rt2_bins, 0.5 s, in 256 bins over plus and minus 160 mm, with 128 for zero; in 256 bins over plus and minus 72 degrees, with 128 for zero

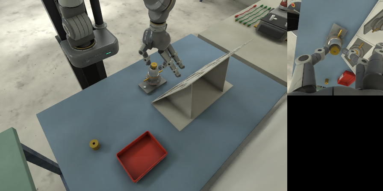R 456 197 146, 0 0 -100, 89 46 0, 40, tips 0 -32 176, 30 122 159, 0 31 178, -30 125 157. Camera 878 -164 631, -49 35 -80, 57 82 1

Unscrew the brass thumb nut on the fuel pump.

0 128 128 128 128 128 34 187 128 128 128 128 129 127 128 126 128 128 128 128
